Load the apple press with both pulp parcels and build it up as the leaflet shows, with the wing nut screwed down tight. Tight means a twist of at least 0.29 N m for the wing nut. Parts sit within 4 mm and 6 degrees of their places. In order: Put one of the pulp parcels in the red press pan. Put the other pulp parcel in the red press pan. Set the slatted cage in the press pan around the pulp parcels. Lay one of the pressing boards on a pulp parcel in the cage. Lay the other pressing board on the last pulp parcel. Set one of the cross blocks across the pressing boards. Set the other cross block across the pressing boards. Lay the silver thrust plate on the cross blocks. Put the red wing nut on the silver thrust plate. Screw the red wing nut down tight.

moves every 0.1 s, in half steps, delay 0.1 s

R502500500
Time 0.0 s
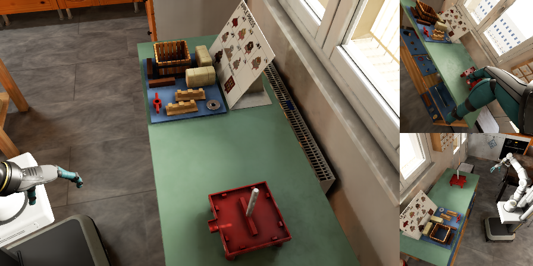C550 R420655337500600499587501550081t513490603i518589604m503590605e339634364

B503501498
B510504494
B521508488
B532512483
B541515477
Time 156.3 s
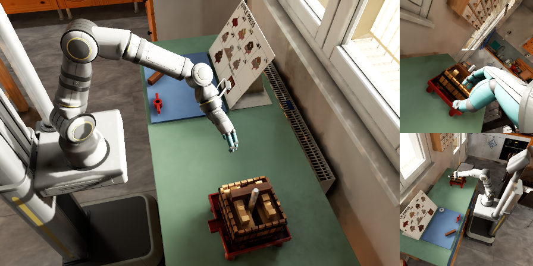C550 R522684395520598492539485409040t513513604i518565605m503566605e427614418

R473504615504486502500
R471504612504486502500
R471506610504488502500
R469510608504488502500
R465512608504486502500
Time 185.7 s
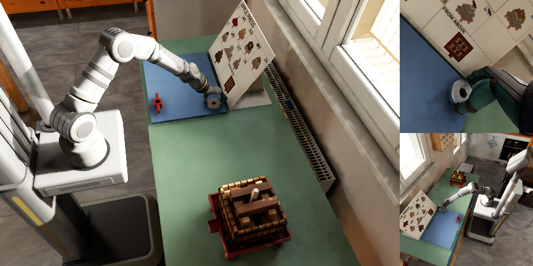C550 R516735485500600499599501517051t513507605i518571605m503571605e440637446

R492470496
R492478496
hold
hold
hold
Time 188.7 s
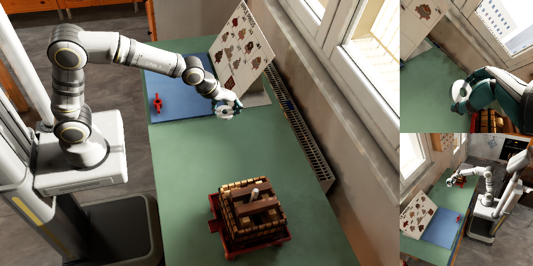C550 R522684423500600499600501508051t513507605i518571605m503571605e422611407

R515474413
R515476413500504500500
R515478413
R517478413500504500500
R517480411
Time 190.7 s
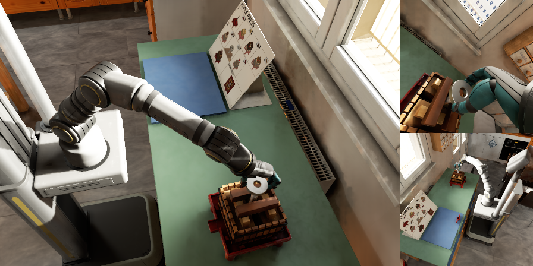C550 R539680354499600499600501499051t513507605i518571606m504571605e444624388

hold
hold
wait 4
R500498502
hold
hold
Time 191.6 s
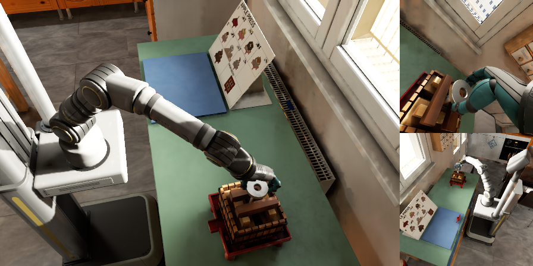C550 R539681354499600499600501499051t513507605i518571606m504571605e444624388

hold
R498502502
R498506502
R498508502
R498506500t502513499
R498506500
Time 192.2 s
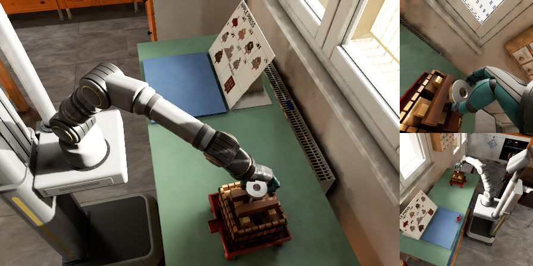C550 R539682354499600499600501499051t513507605i518571606m504571605e444624388

R500506500
R500508498
R500508498
R498508498
R498506500
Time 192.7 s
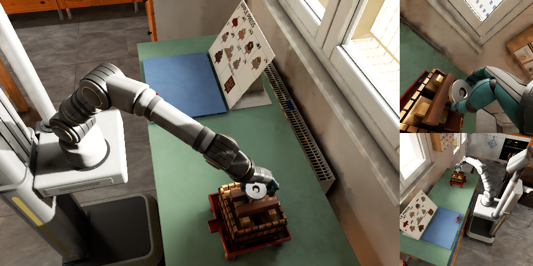C550 R538684354499600499600501499051t514507605i518571606m504571605e444624388

R500506500t499513499i499490499
R500506500
R500506500
R498506500
R498506500
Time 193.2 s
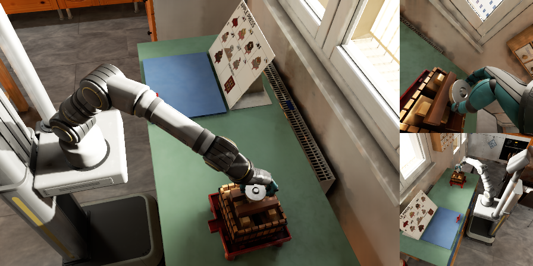C550 R538686354499600499600501499051t513507605i517571605m503571605e444624388

R498506500
hold
R500502500
hold
hold
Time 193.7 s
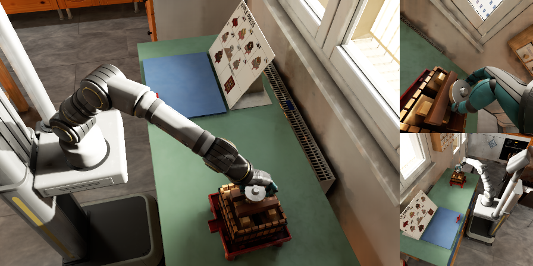C550 R538687354499600499600501499051t513507605i517571605m503571605e444624388

hold
R500502500
R500506500
R500510500
R500510500
R500512502
R500512502
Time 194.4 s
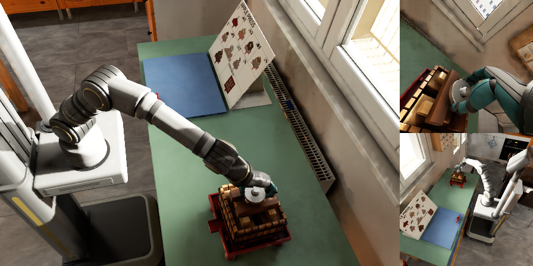C550 R538689354499600499600501499051t513507605i517571605m503571605e444625387

R500510500
R500508500
R500506500
R500506502
R500504502
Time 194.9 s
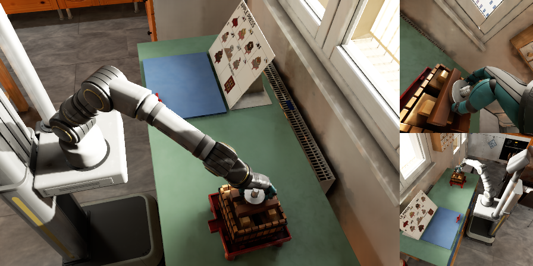C550 R538691354499600499600501499051t513507605i517571605m503571605e445625387

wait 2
R500504500t500507500i500495500m500498500
Rt501500500i501500500m501500500
Rt500499500i500501500m500501500
Rt500499500i500502500m500502500
Rt500498500i499502500m500503500
Rt500497500i500503500m500504500
Rt500492500i500506500m500509500
Rt500491500m500509500
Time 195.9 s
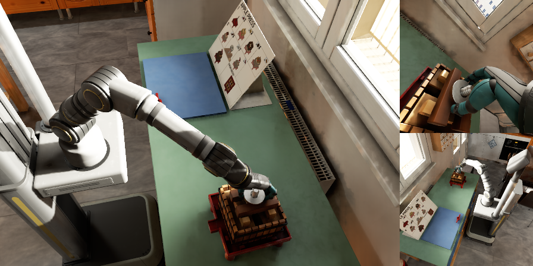C550 R538692354500600499600500499058t513504605i517575605m503574605e445625387

Rt500493499m500508500
Rt500499500m500506501
Rt500502500
hold
Rm500502500
Rm500501500
R502500500
R500494500m501500500
R500480500m500499500
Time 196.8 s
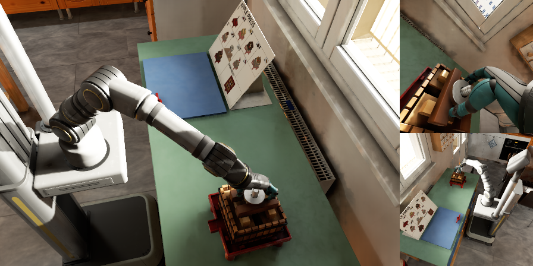C550 R538692354500600499600500499070t513499605i517579605m503583605e445625387

R500464500m500498500
R500446500
R500434500m500498500
R500442500
R500464500
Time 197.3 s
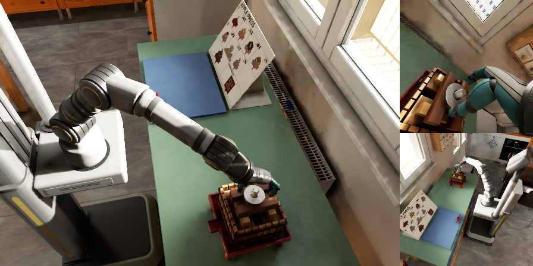C550 R538682354499600499600501499069t513499605i517580605m504580605e443623388

hold
R500496500
hold
hold
R501498514
R500496530
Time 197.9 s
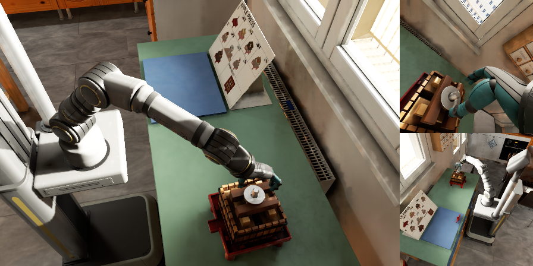C550 R538679354499600499600501499068t513499605i517580605m504580605e443623388

R499492550500498500500
R498488566
R495486588
R490490606500498500500t500502500i500498500m500497500
R483494615500496500500t500508500i500492500m500492500
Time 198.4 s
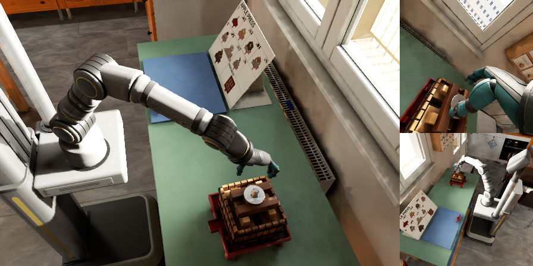C550 R538677365499600499600501500068t513499605i517580605m504580605e440620393

R479498617t500501500i500499500m500499500
R473500617500496502500t500506500i500497500m500498500
R471504616502496502500t500503500i500497500m500496500
R467508616
R467512614502496500500t500503500i500496500m500495500
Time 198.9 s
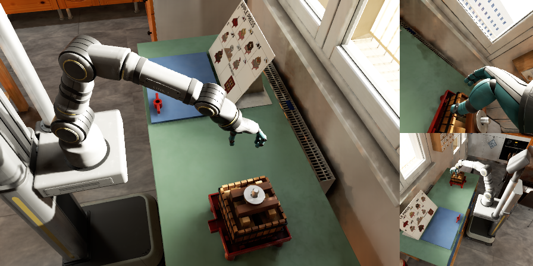C550 R532677390499600499600501502056t513505605i517574606m504574605e430614402

R463514612t500504500i500498500m500499500
R459514610500496500500t500501500m500499500
R457516608t500501500i500499500m500499500
R455520608t500506500i500495500m500496500
R455524608500496502500t500501500i500499500m500499500
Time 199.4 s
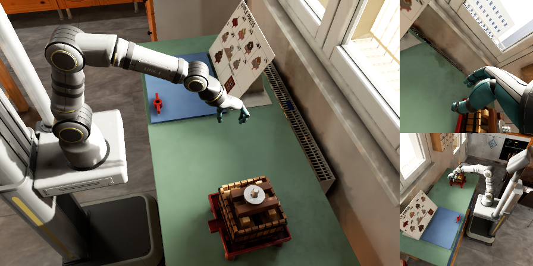C550 R524680414500600499600500505050t513508605i517571606m504570605e422611406

R454526605
R450528601500496500500
R446528601
R444530597500496500500
R444534595
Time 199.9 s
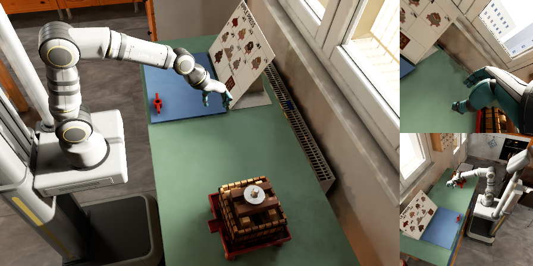C550 R511686439500600498600500507047t513510605i517569605m504569605e416610409

R442538591
R439540588502498500500
R435542586502496500500
R431544584
R429548582
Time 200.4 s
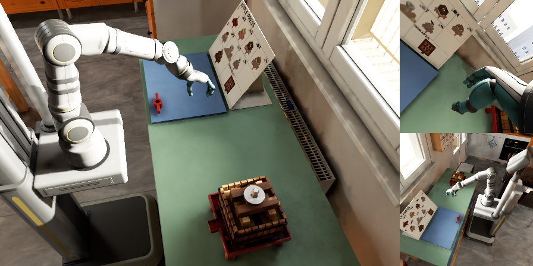C550 R499694457500600499600500509047t513510605i517569605m504569605e416610411

R427548582500498502500
R423550578500496502500
R422552569
R420556561502496500500
R421558555
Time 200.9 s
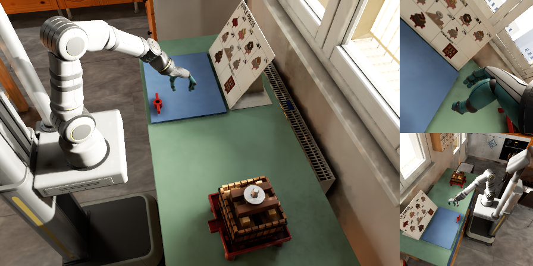C550 R481706475499600498599501512047t513510605i517569605m504569605e418612419

R419562549502496500500
R419564541
R424560528
R433554516500498500500
R447542507
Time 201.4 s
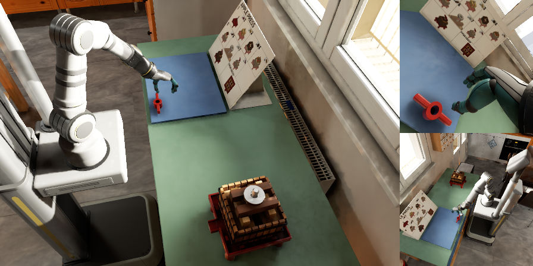C550 R464719485500600499599500514047t513510605i517569605m504569605e419615427

R462532504
R478518501
hold
R498502498
hold
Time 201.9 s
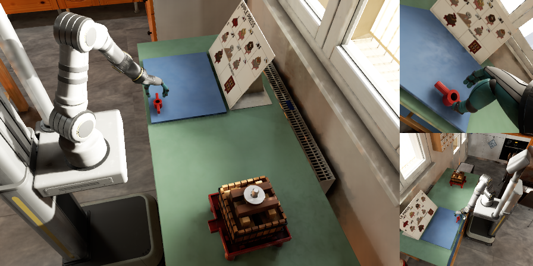C550 R457724485500600499599500514047t513510605i517569605m504569605e419616430

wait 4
R502500496
hold
hold
R502498498
hold
R502500500
R502506500
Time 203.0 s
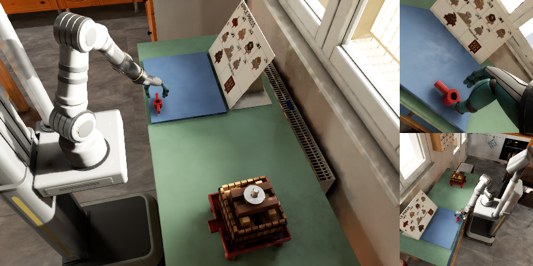C550 R457724485500600499599500514047t513510605i517569605m504569605e419616430

R502514498
R502520498
R500524500
R500524500
R500524500500498500500
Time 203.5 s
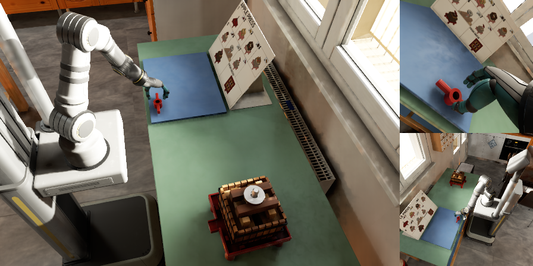C550 R457728485500600499599501514047t513510605i517569605m504569605e421617432

R500524500
R500522500
R500520498
R502520498
R502520498
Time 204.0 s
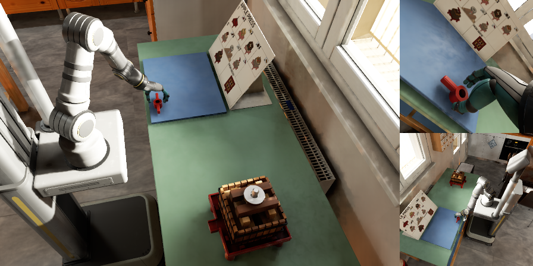C550 R457733485500600498599501515047t513510605i517569605m504569605e422620436

R502518498
R500512500
hold
hold
R502498498
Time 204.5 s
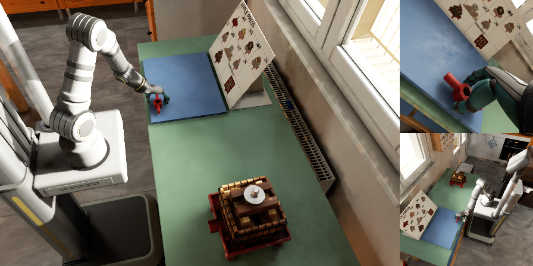C550 R457736485500600498599500515047t513510605i517569605m504569605e423622439

hold
Rt500502500i500498500m500497500
Rt500507500i500492500m500491500
Rt500511500i500488500m500488500
Rt500502500i500497500m500499500
Rt500505499i500497499m500499499
R500500498t501512497i500494498m500497498
Rt501520495i500487497m500492498
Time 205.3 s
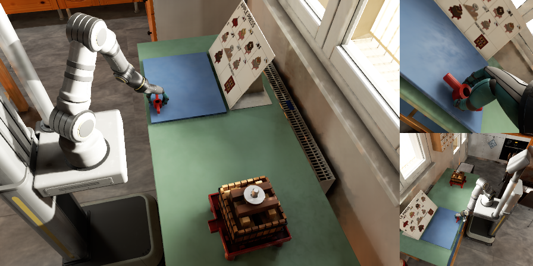C550 R457736485500600498599500515032t513517605i517561605m504562605e423622439

hold
Rt501514497i500490498
hold
hold
Rt501515496
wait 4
R500496498
R500490498
R502482498
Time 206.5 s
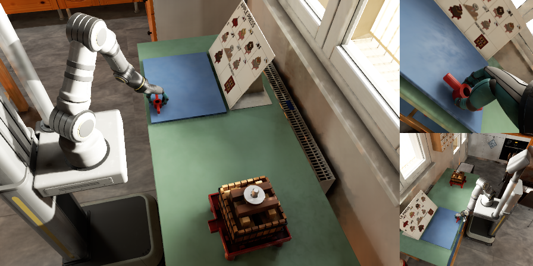C550 R457736485500600498599500515029t513519604i518560605m504560605e423621439

R502472498
R506460498t501518495i499489497m500493498
R508450500
R508458498
R506476498
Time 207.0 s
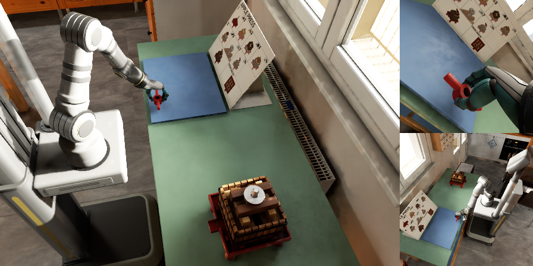C550 R458729485500600499599500515029t513519604i518560605m503560605e422619434

hold
hold
hold
R504490496
R510478495502498500500
R519464489502494500500
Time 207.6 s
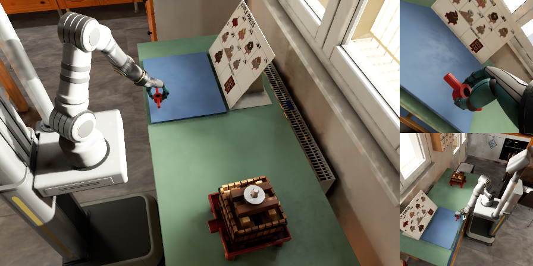C550 R458727485500600498599501515029t513519604i518560605m503560605e421617432

R525452483500492500500
R536436474500490500500
R546426469500488500500
R556422463500486500500
R561424460500486500500
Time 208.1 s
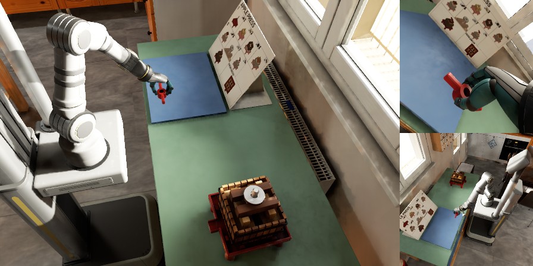C550 R465715481500600499598500522029t513519604i518560605m503560605e416612420

R565430458500486500500
R565434456500486500500
R567440454500486500500
R567442452500486500500
R571446448500488500500t500517496
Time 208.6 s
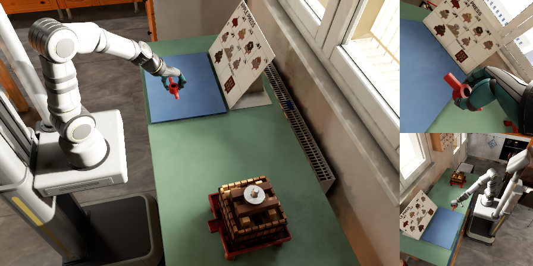C550 R479701472499600499595501532029t513519604i518560605m503560605e411610411

R573448446500488500500
R575452444500486498500
R576454442500486498500
R578458441498486498500
R577462445498486500500
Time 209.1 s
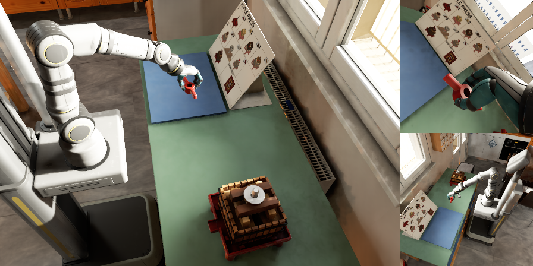C550 R493692462500600500592500540029t512519604i518559605m503560605e412610408

R571468450500486500500
R561472458500488500500
R546478467
R534484476500494498500
R521492485
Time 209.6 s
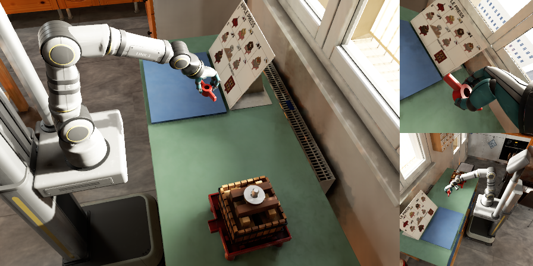C550 R508685452500600499588501548029t512519604i518559605m503560605e418611410

hold
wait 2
R500498498
R500496498
R500486498t502518496e500490500
R500470498e502472500
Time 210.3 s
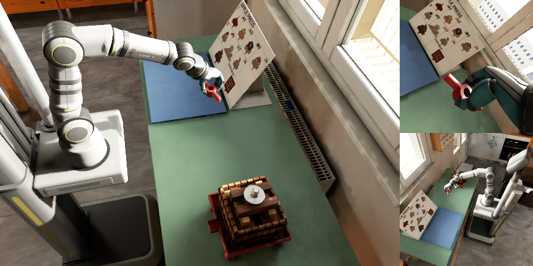C550 R510684451500600499587500549029t512519604i518559605m503560605e418611410

R500454500e502456500
R500444498e500448500
R500444498e500448500
R500452498e502450500
R502468500e504466500
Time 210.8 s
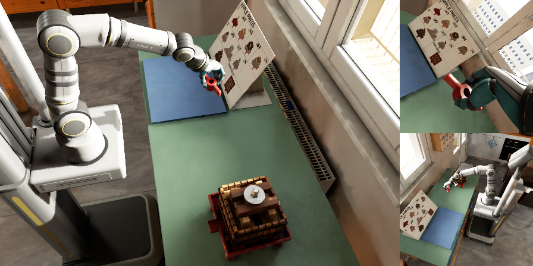C550 R510675451500600499587500549029t512519605i518559605m503560605e418602410

hold
hold
R500498498
hold
hold
hold
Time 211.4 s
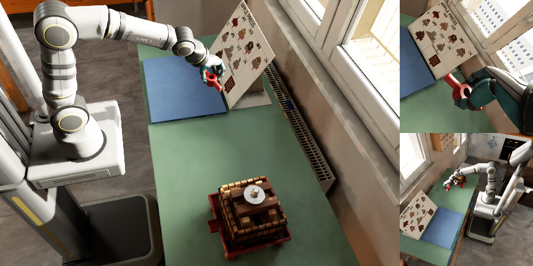C550 R510672451500600499587500549029t512519605i518559605m503560605e419598410

B500495500
B500484500
B500469500
B500457500
B500447500
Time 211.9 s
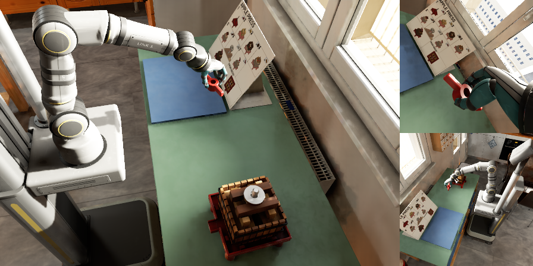C550 R512672443500600499587500549029t512519605i518559605m503560605e420598403

B500440500
B500436500
B500437499
B500440499
B500447500
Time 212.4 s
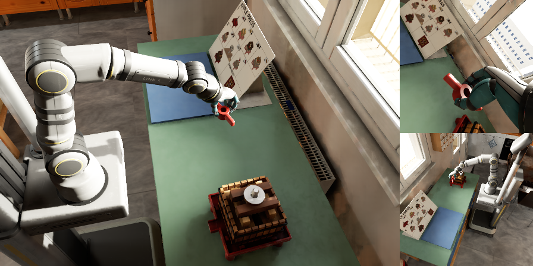C550 R519672411500600499587500549029t512519605i518559605m503560605e427598373

B500457500
Rt503518495m501492498 B500469500
B500482500
hold
hold
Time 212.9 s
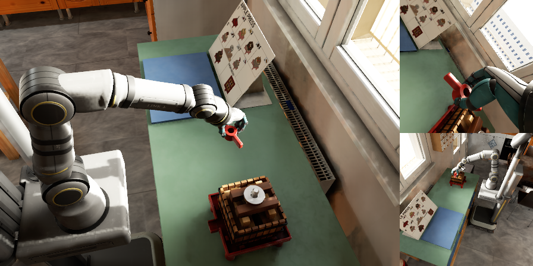C550 R523672394500600500587500549029t514519605i518559605m504560605e431598354

hold
hold
hold
R502498492500496500500
R505496486500490500500
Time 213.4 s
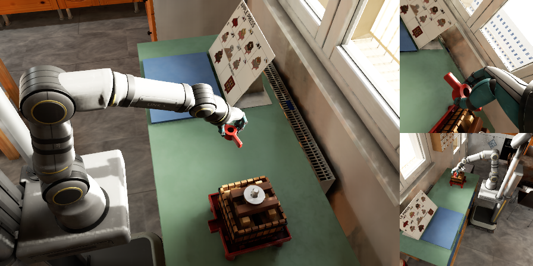C550 R522672395500600499587500549029t514519605i518559605m504560605e431598354

R507498476500482500500t500518495m500493497
R512498467500476498500
R517498457500470498500
R519496449500466498500
R521496447498462500500
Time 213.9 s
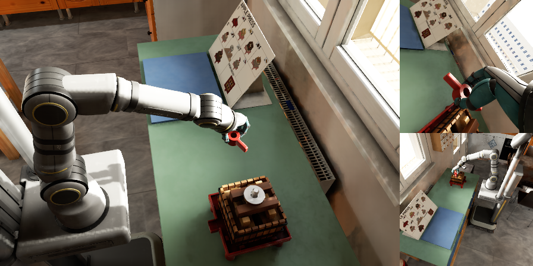C550 R524672389501600499578499562029t513519605i518559605m504560605e433598353

R521498445498460500500
R521500445500458498500
R519500443500458498500
R519502445500458498500
R519502445500460498500
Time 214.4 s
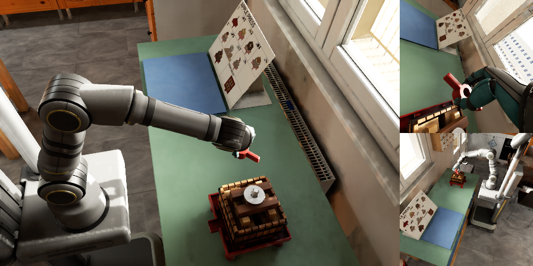C550 R529672377502600499556499583029t513519605i518559605m504560605e440600351

R519502447500460498500
R517502445500460498500
R517504445498458498500
R519506443498460498500
R519508445498460498500
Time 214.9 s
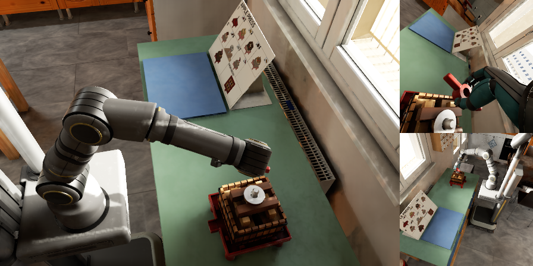C550 R532673366504600500528499596029t513519605i518559605m504560605e451605348

R519510447500460498500
R517512455500464500500
R514514461498470500500
R510516473498476500500
R505514484500482498500
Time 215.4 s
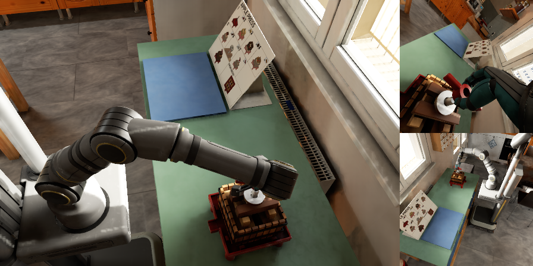C550 R536676355505600500500500600029t513519605i518559605m504560605e463615343

R502510492
hold
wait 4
R498496500
hold
hold
